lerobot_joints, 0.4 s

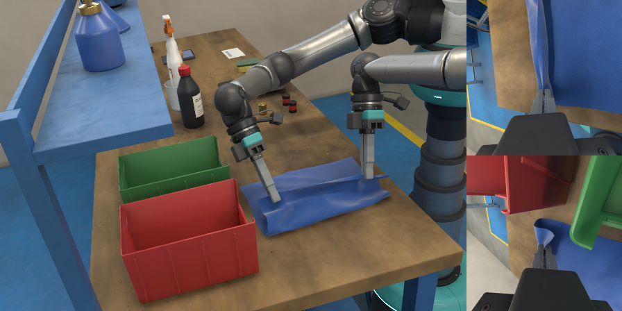R joints 55 54 -44 75 95 -78 49, 512 -260 57, 26 53 -80, -55 -60 -58, 2. L joints 93 -7 -100 99 -110 96 -118, 357 -110 55, 42 16 -89, -62 -67 -41, 2. Torso joints 255. Camera 1175 119 622, -70 -50 -51, -52 85 -12
{"right_j1.pos": 54.7, "right_j2.pos": 54.0, "right_j3.pos": -43.5, "right_j4.pos": 74.5, "right_j5.pos": 95.4, "right_j6.pos": -77.7, "right_j7.pos": 49.0, "right_grip.pos": 2, "left_j1.pos": 92.9, "left_j2.pos": -7.0, "left_j3.pos": -99.7, "left_j4.pos": 99.2, "left_j5.pos": -110.2, "left_j6.pos": 96.1, "left_j7.pos": -118.4, "left_grip.pos": 3, "t1.pos": 255.3}

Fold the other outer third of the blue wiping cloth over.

{"right_j1.pos": 45.5, "right_j2.pos": 58.4, "right_j3.pos": -39.7, "right_j4.pos": 77.4, "right_j5.pos": 100.6, "right_j6.pos": -70.3, "right_j7.pos": 42.9, "right_grip.pos": 0, "left_j1.pos": 90.0, "left_j2.pos": -12.2, "left_j3.pos": -102.8, "left_j4.pos": 97.9, "left_j5.pos": -114.5, "left_j6.pos": 98.1, "left_j7.pos": -114.5, "left_grip.pos": 3, "t1.pos": 256.9}
